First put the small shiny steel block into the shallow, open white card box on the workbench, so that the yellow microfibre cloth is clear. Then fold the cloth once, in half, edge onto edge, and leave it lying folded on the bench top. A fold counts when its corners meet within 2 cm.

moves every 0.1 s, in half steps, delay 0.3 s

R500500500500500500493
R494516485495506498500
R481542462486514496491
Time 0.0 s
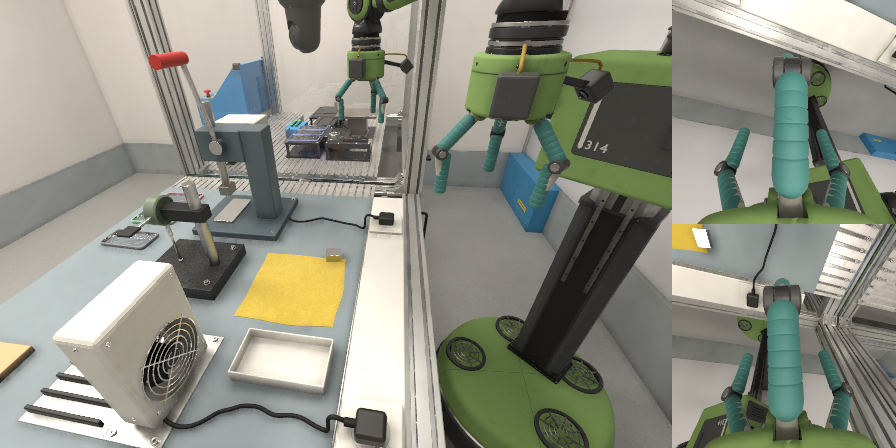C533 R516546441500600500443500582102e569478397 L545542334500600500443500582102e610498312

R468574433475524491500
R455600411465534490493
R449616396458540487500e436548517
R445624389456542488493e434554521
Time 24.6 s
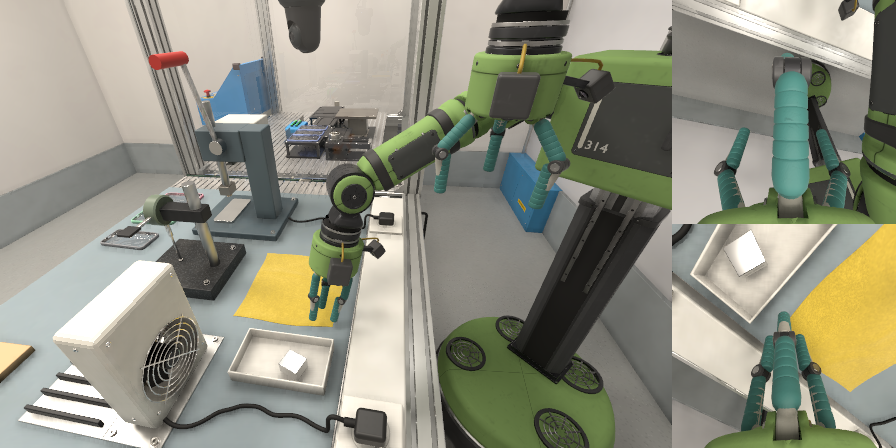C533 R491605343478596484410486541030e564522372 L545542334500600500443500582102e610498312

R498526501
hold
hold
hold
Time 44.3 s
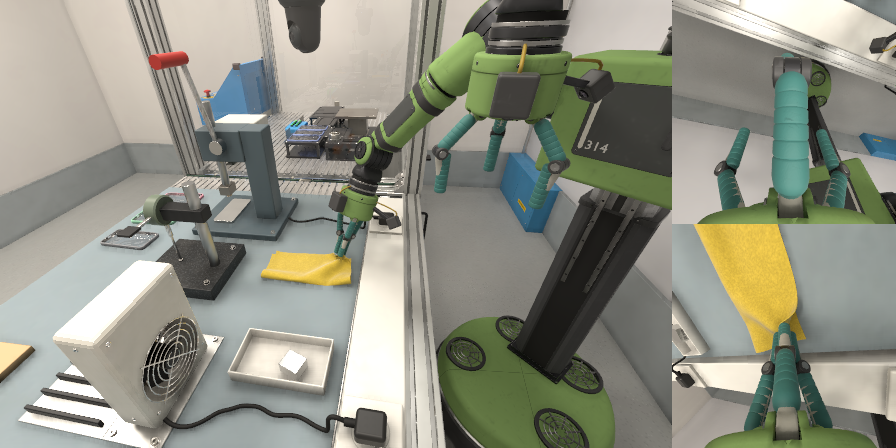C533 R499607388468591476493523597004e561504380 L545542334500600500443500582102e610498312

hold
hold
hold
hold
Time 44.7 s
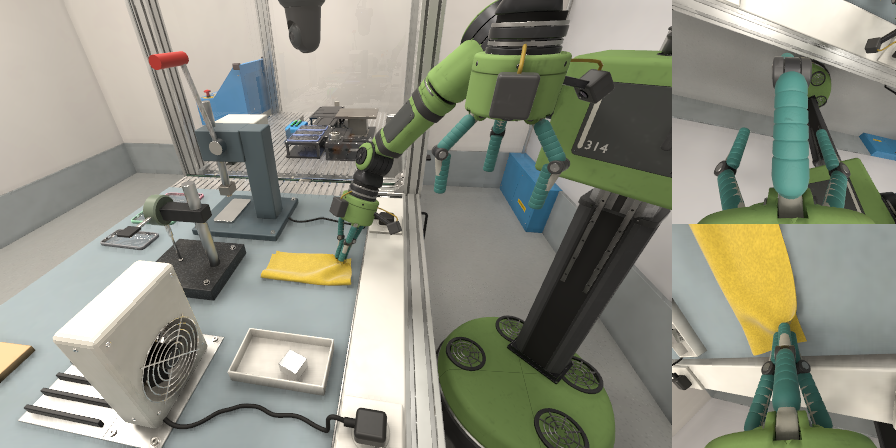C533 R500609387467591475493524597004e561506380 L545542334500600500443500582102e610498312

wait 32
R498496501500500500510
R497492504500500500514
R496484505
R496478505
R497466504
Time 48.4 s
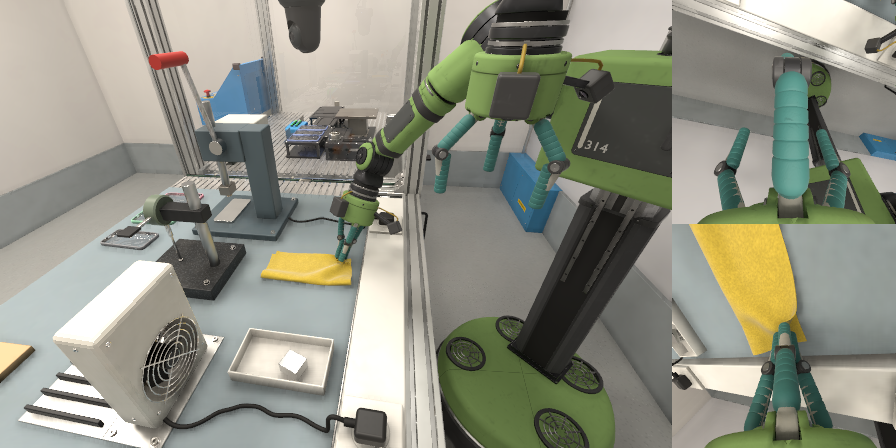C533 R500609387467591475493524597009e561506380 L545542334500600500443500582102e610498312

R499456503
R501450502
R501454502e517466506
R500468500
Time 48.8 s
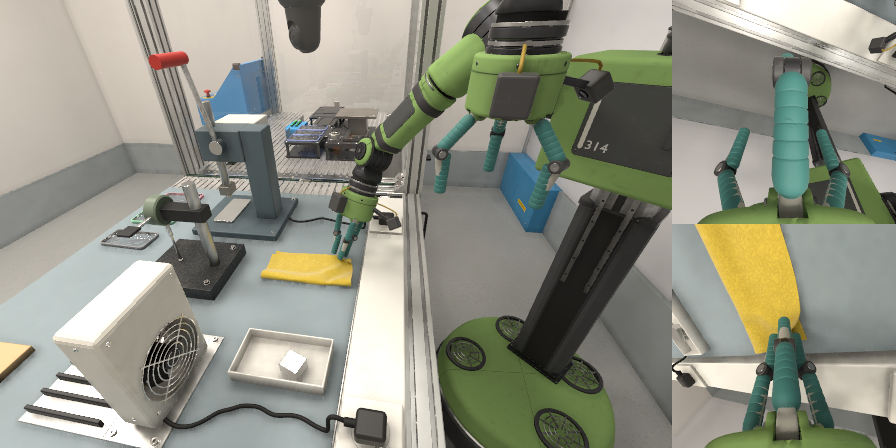C533 R499606388467591475493524597018e562503380 L545542334500600500443500582102e610498312

R500482500
hold
hold
hold
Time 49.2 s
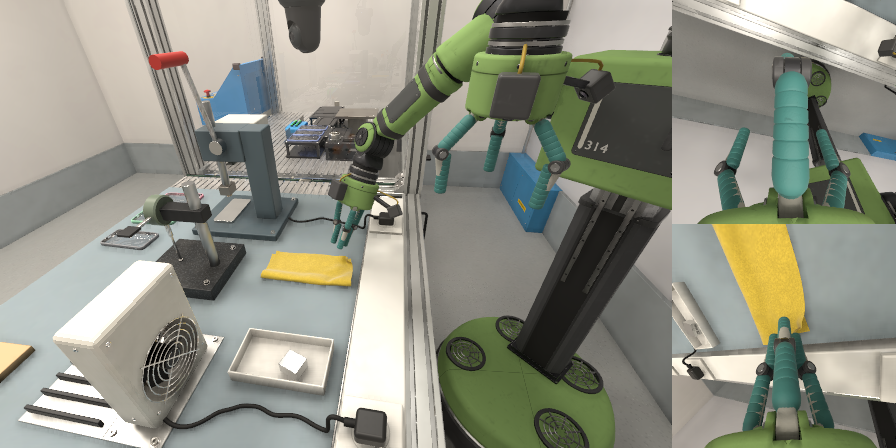C533 R499599388467591475493524597018e564498381 L545542334500600500443500582102e610498312

R497506495509508491500
R495512491516518484497
R490516487523524476500
R488518486527528474500
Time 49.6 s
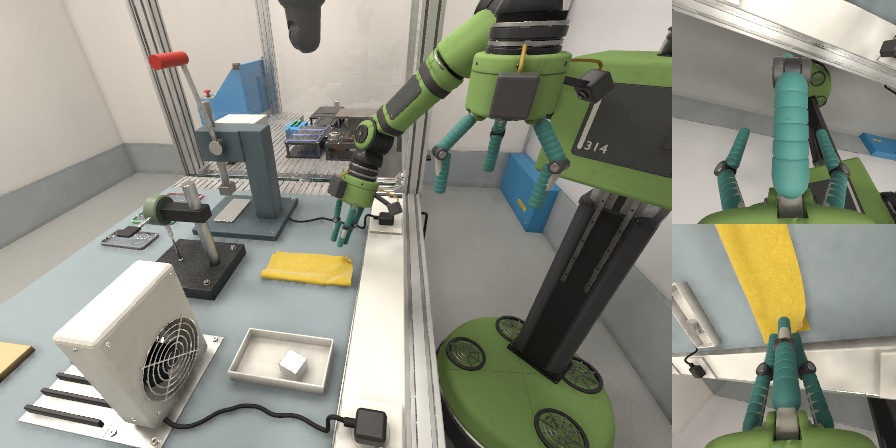C533 R499598388467591475493524597018e564498381 L545542334500600500443500582102e610498313

R488518486527528474500
R488520486527530474500
R490520487528530476500
R491520489528530476500
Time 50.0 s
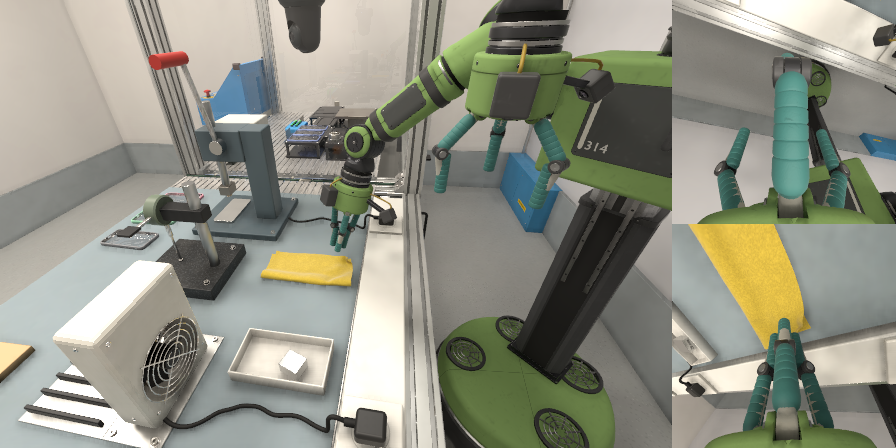C533 R498601386477597489507513599015e565503378 L545542334500600500443500582102e610498313

R494528490524526477497
R493538492520520482500
R495546496514512488500
R496548497508506493511
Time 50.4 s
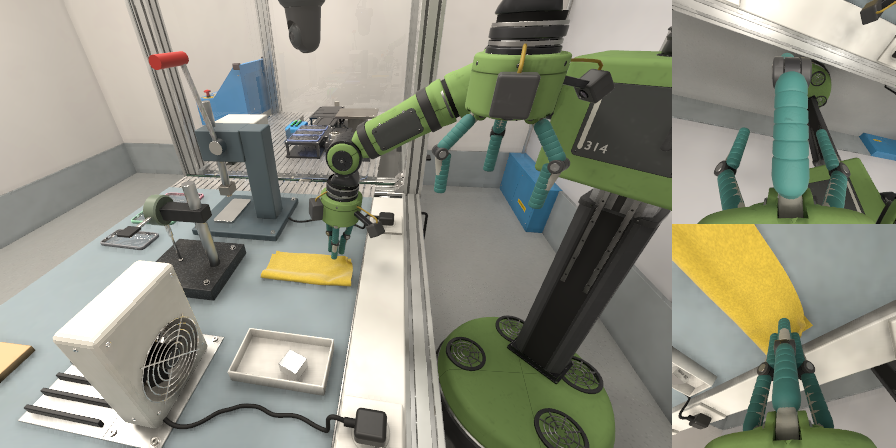C533 R496604384491599508524494597013e564517373 L545542334500600500443500582102e610498313

R500534504e486520508
R505520509498502501523
R505506513497500504500
R509506516496500505515
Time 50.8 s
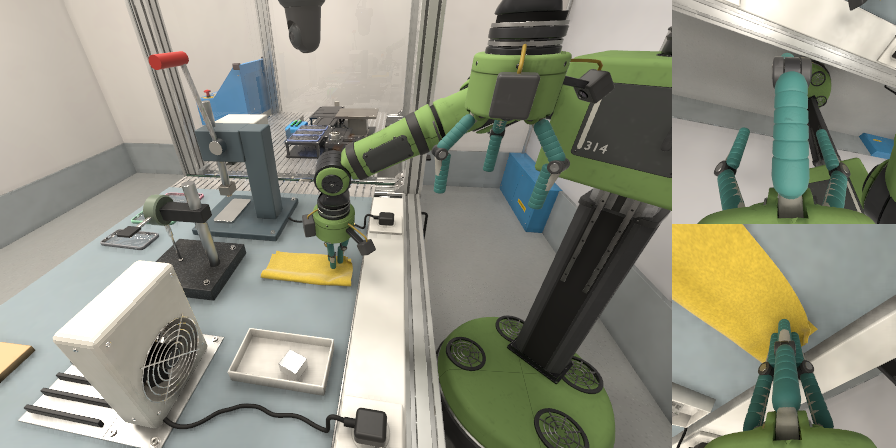C533 R495610383498599514529487595017e561524374 L545542334500600500443500582102e610498312

R508506518496500505500
R508506518496500505513
R508506518496498505500
R507506517496498505500
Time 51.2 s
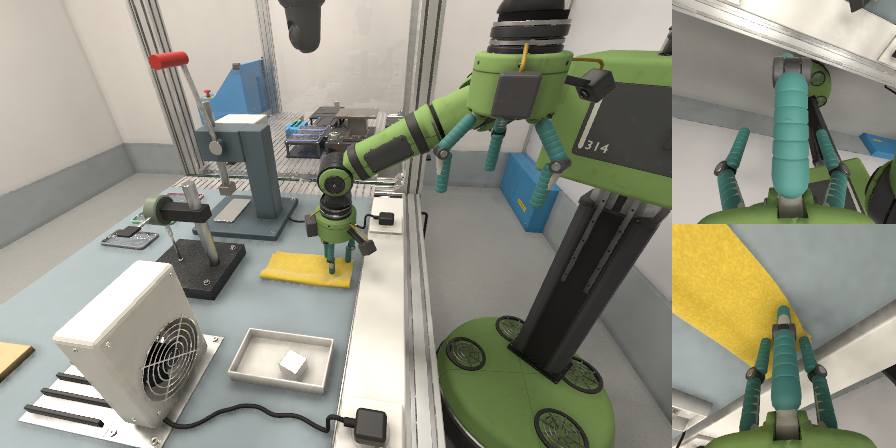C533 R496611386495599513530489595048e561523374 L545542334500600500443500582102e610498312

R505506513496498505500
R502506508496500505500
hold
hold
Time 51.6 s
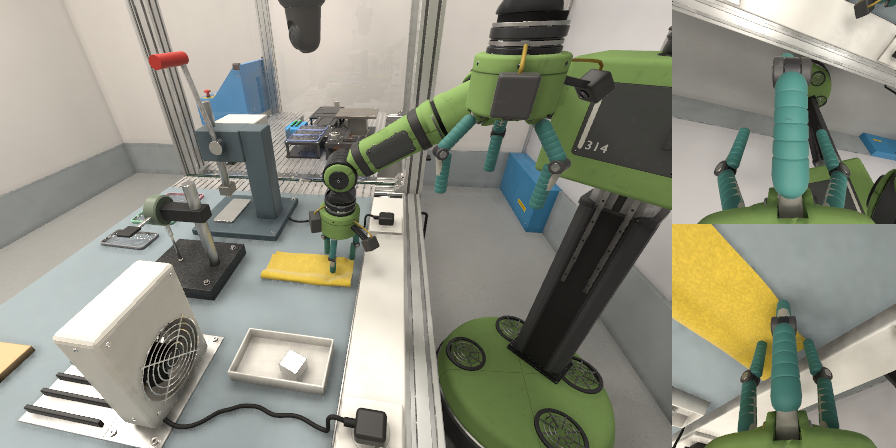C533 R497612388493599510529492595058e561521374 L545542334500600500443500582102e610498312

hold
hold
R501480502
R501460502
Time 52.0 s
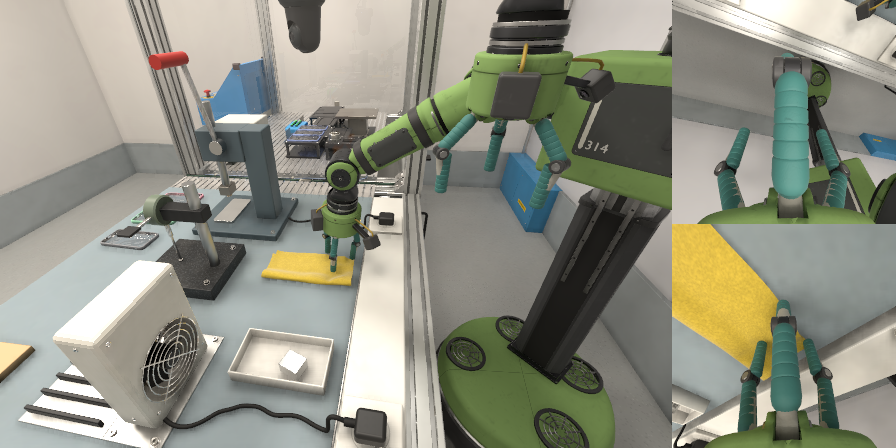C533 R497612388491599508530494595058e562520374 L545542334500600500443500582102e610498312

R500456500e506464503
Re498460513
R502484499500500500491
R506468499e502458512
R515438494500500500485e520446503
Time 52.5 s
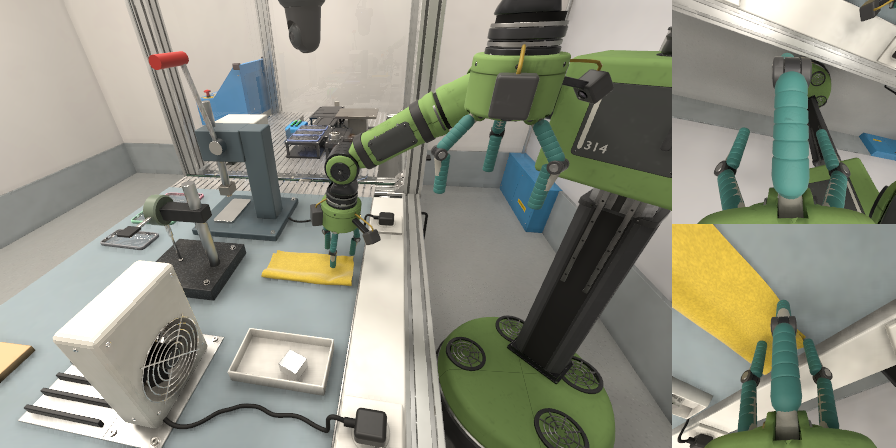C533 R497607389491599509530494595058e563516375 L545542334500600500443500582102e610498312

R524416489e531430503
R531412485e535426506
R525436491e525442509
R515464494
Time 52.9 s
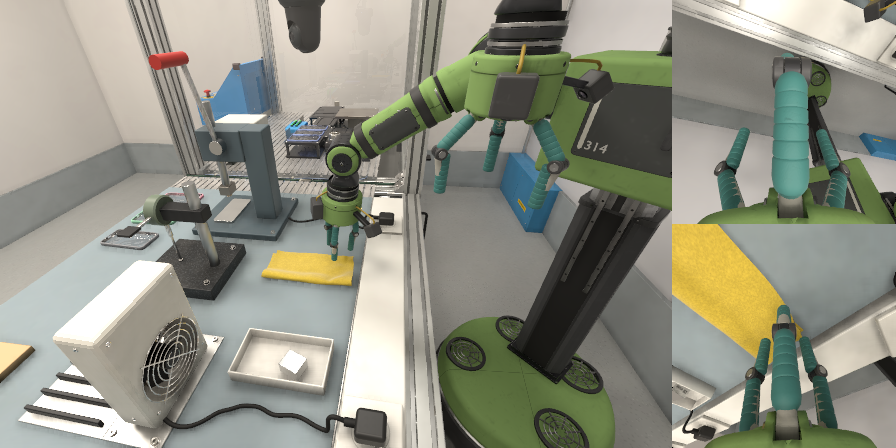C533 R498601388491599508530495595040e565508376 L544542334500600500443500582102e610498312

hold
hold
hold
hold
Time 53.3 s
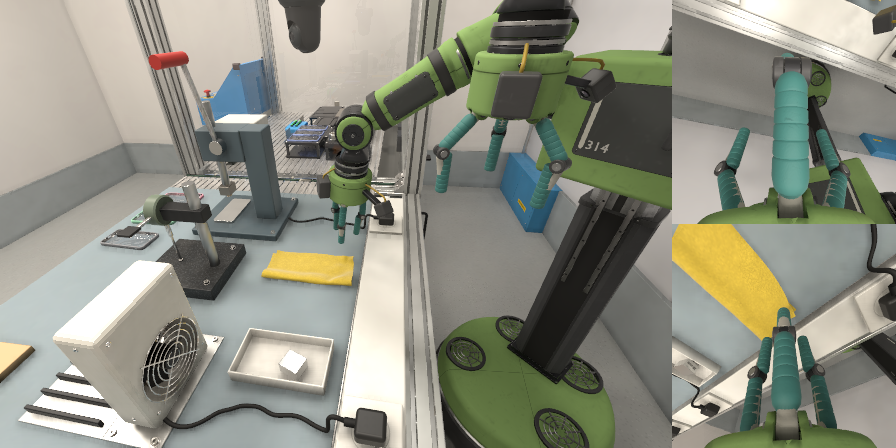C533 R502592387491599508530495595040e568501377 L545542334500600500443500582102e610498312

hold
hold
hold
hold
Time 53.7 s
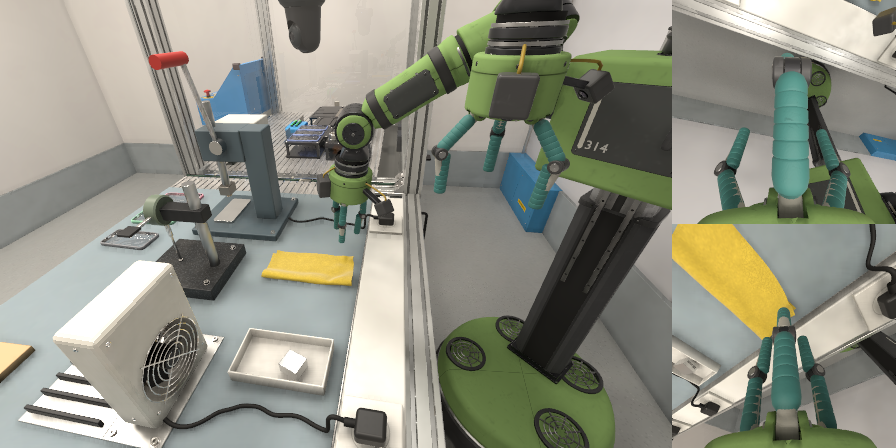C533 R502591387491599509530494595040e568500377 L545542334500600500443500582102e610498312

hold
hold
hold
hold
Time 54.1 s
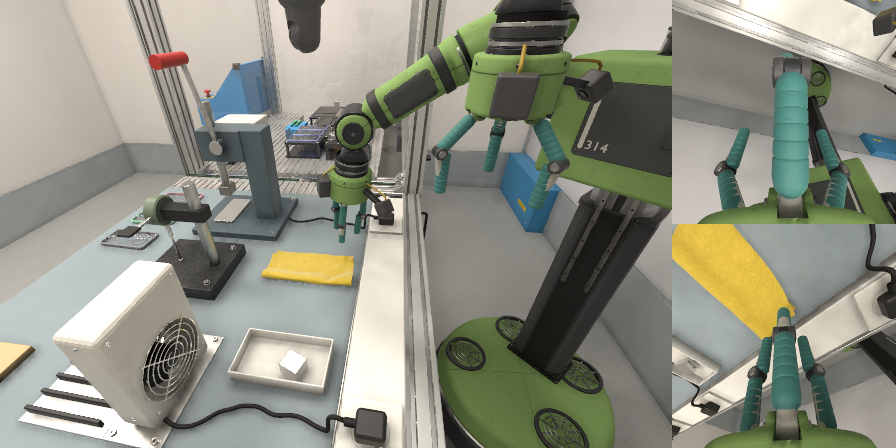C533 R502591387491599509530494595040e568500377 L545542334500600500443500582102e610498312

hold
hold
hold
hold
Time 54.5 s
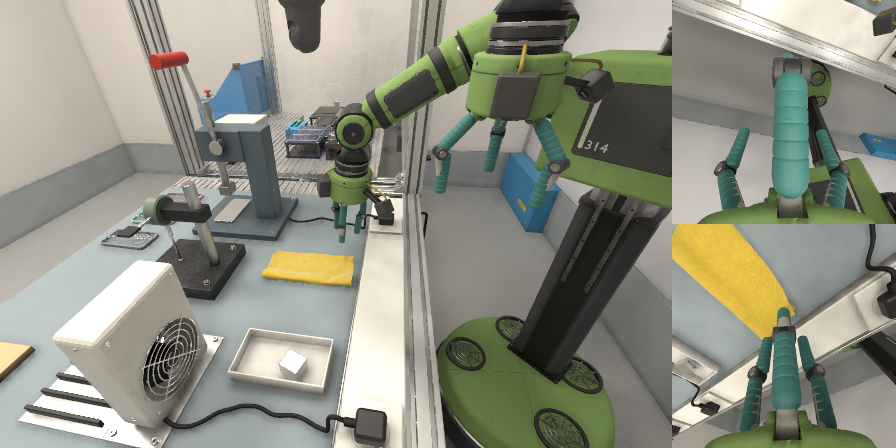C533 R502591387491599509530494595040e568500377 L545542334500600500443500582102e610498312

done
